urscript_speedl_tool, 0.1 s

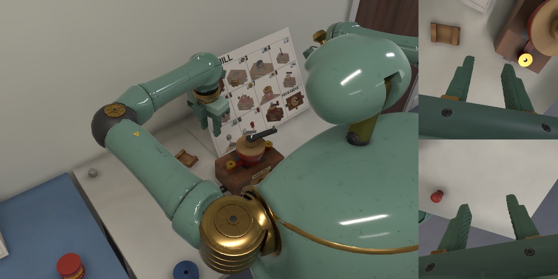R 338 738 940, 0 100 0, 35 0 94, 46. L -13 745 832, 6 100 7, 76 0 -65, 36. Base. Camera 1731, -2 69 73, 100 2 0

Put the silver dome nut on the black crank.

speedl(in_tool([0.000, 0.000, 0.000, 0.00, 0.00, 0.00]), a=5) # right
rq_move(148) # right
speedl(in_tool([-0.156, -0.174, 0.063, 0.03, 0.14, -0.39]), a=5) # left
rq_move(164) # left
set_base([0.000, 0.000, 0.00])
